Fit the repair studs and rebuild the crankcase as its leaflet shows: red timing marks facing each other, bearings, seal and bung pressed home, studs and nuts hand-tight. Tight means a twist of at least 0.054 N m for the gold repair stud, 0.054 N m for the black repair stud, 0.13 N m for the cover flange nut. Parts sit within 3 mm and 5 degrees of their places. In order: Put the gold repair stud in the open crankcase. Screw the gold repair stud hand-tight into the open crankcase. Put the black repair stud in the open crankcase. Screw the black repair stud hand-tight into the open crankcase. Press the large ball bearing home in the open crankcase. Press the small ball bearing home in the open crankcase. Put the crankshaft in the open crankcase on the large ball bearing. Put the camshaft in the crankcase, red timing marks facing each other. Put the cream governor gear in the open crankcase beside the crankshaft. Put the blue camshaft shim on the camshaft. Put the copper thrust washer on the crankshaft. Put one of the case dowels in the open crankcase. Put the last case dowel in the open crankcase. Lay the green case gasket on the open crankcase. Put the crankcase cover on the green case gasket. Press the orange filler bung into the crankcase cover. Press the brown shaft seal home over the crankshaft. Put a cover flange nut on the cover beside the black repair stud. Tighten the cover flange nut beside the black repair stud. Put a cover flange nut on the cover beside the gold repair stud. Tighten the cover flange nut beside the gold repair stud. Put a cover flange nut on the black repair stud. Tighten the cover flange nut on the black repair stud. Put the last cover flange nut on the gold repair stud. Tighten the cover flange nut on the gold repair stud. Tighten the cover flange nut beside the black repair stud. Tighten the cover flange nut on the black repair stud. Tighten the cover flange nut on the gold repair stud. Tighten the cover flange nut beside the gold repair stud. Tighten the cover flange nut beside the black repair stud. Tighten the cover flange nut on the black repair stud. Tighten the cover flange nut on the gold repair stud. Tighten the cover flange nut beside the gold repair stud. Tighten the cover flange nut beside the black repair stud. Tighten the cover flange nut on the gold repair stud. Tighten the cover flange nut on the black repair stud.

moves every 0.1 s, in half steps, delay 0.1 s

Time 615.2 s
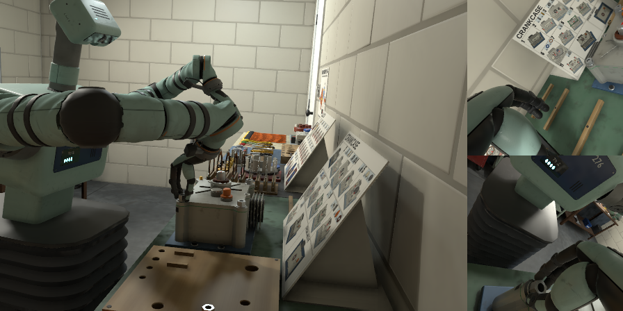C510 R477563476500600500428500570014t513525605i518552606m504552606e450514406 L495534573500600500410500544066t513500605i520421606m505422605e429516637

Rt500506498i499497498m500497498
Rt501511496i499494497m500496497
R498498498500502500500t501512496i499493497
R498498498500534500500i500492498m500494498
R498498498500578500500t500510497i500493498
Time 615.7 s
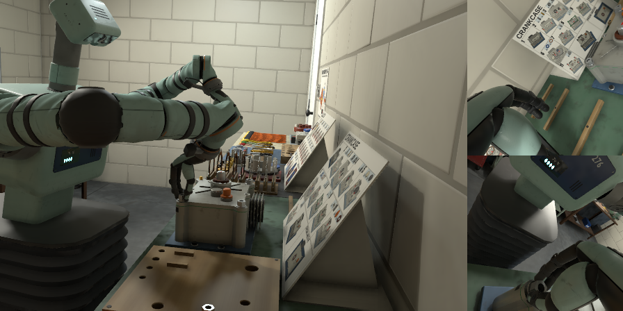C510 R477563476499600500431500573011t514527604i518551605m503551605e450514405 L495534573500600500410500544066t513500605i520421606m505422605e429516637

R496498498500600500500
R496498498500608500500t500511497e444464450
R498498498500610500500
R498500498500608498500
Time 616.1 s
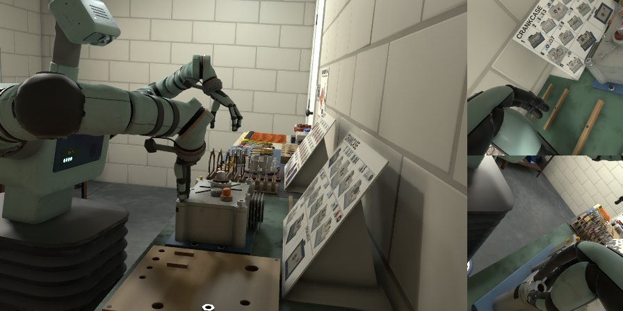C510 R477563476499600499500501600011t513527604i518550605m503551606e440510395 L495534573500600500410500544066t513500605i520421606m505422605e429516637

R498498498502602500500e466410508
R496498498502592500500
R496500500500588500500
R496500500502592500500
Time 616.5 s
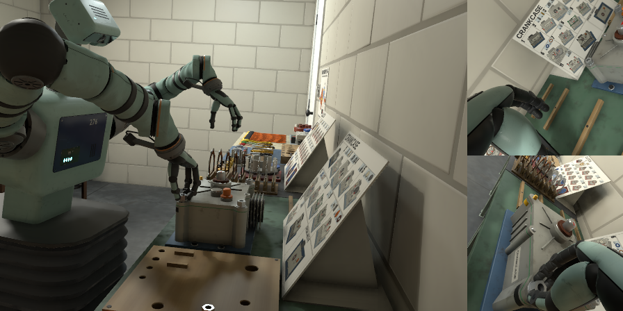C510 R477563476499600500568501573011t513527604i519550605m503551606e433493396 L495534573500600500410500544066t513500605i520421606m505422605e429516637

R498498500502598500500
R498500500500604500500
R498500500500606500500e538440610
R498498500500608500500e523424635
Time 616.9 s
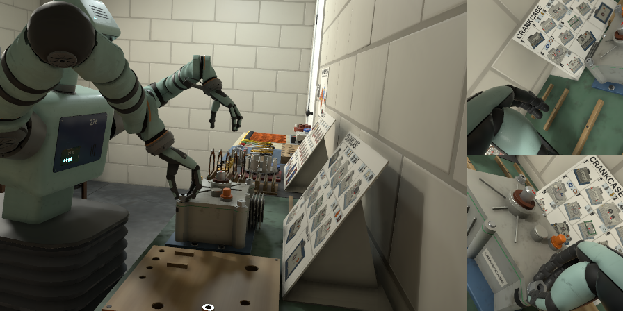C510 R477563476499600501600501506011t513527604i519550605m503551606e439485407 L495534573500600500410500544066t513500605i520421606m505422605e429516637

R498498498498610500500
R498498498498610500500
R498498498498608500500
R496500496498608500500e478466642
